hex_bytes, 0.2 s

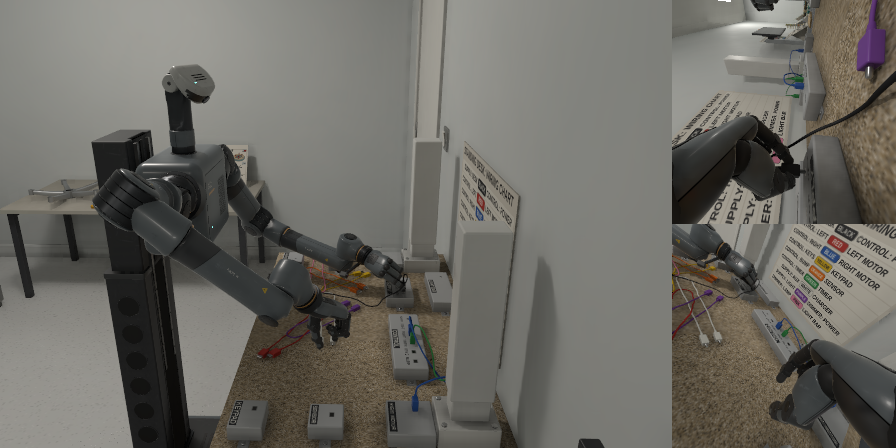R -20 663 1066, -2 100 6, 87 -2 49, 15, tips 17 25 124, 25 68 125, 6 43 75, -13 40 66. L 202 741 1512, 81 57 -11, -16 40 90, 3, tips 15 -32 124, 24 -57 125, 6 -45 64, -14 -43 56. Base. Camera 808, 0 34 94, 100 0 0

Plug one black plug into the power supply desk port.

800800800800800800D9680080080080080080080080080080080080081080A80C800800800FFF800800800800800800800800800800800800800800800
